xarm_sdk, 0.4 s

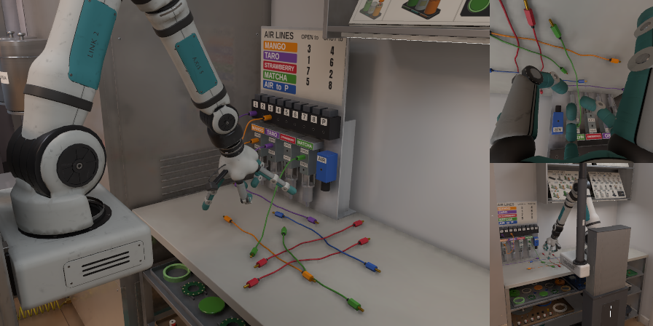R 537 135 161, 44 15 -88, 56 73 40, 28, tips 0 -22 133, 112 -36 129, 13 18 133, -13 18 133, -112 -36 130. Base. Camera -85 -710 594, 55 77 -32, 81 -58 0
arm.set_servo_cartesian([537.5, 135.4, 161.5, 155.7, 14.1, 136.5])
arm.set_gripper_position(151)
arm.move_thumb(0.0, -22.2, 132.9)
arm.move_index(112.5, -36.5, 128.9)
arm.move_middle(12.5, 18.3, 132.8)
arm.move_ring(-12.7, 17.6, 132.7)
arm.move_little(-112.4, -36.2, 129.6)
base.move(0.0, 0.0, 0.0)

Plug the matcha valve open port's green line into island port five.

arm.set_servo_cartesian([534.8, 124.3, 129.2, 169.3, 12.3, 165.1])
arm.set_gripper_position(152)
arm.move_thumb(0.0, -22.2, 133.0)
arm.move_index(112.8, -36.5, 128.7)
arm.move_middle(12.4, 18.3, 132.9)
arm.move_ring(-12.7, 17.9, 132.1)
arm.move_little(-112.7, -36.2, 129.4)
base.move(0.1, 0.0, 0.0)
